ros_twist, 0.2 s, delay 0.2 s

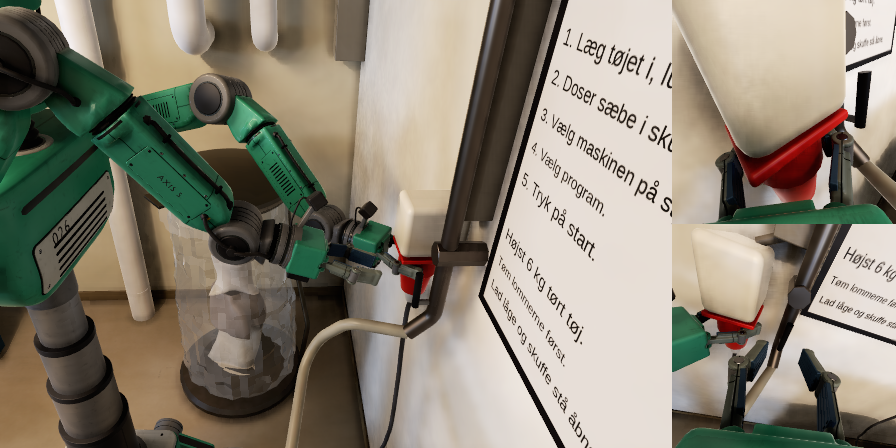R 652 -170 1268, 95 5 -30, 8 -99 10, 40. L 764 -78 1216, 86 -50 0, -50 -86 0, 69. Camera 569 -758 1718, 3 85 -53, 100 -1 5

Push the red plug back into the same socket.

right_twist: {linear: {x: 0.000, y: 0.000, z: 0.000}, angular: {x: 0.00, y: 0.00, z: 0.00}}
right_gripper: {position: 0.040}
left_twist: {linear: {x: -0.002, y: 0.004, z: 0.000}, angular: {x: 0.00, y: 0.00, z: 0.00}}
left_gripper: {position: 0.092}
